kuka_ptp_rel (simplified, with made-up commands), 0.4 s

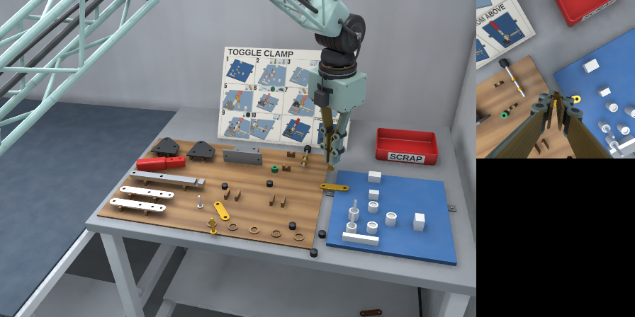R joints 67 57 72 0 51 3, 411 -890 85, 0 -1 -100, -94 -35 0, 6. Torso joints 154. Base. Camera -472 -406 744, 81 -20 -55, -28 -96 -6

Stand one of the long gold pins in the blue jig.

PTP_REL {A1 3.07, A2 -3.38, A3 3.72, A4 0.00, A5 -0.36, A6 -3.06}
GRIP(0.0)
